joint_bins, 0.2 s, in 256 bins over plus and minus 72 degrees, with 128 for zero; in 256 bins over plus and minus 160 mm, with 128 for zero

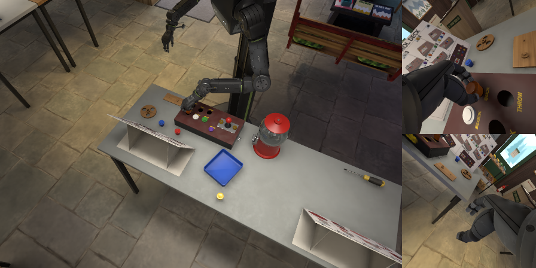R joints -25 50 -6 114 57 -43 -26, 347 -284 950, 0 0 -100, 77 64 0, 50, tips 13 8 105, 20 70 106, 5 71 105, -8 33 56, -18 33 50. L joints -12 31 -22 108 3 -49 32, 401 212 899, 4 0 -100, -100 8 -4, 28, tips 13 -18 104, 20 -58 105, 5 -59 105, -9 -35 47, -18 -35 43. Torso joints 940. Base. Camera 683 1109 2090, -20 -50 -84, -93 37 0

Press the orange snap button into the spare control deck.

128 128 128 128 128 128 128 156 128 128 128 128 128 128 128 128 128 128 128 128 128 128 128 129 128 128 126 129 129 128 43 128 128 128 128 128 128 128 128 128 128 128 128 128 128 128 128 128 128 128
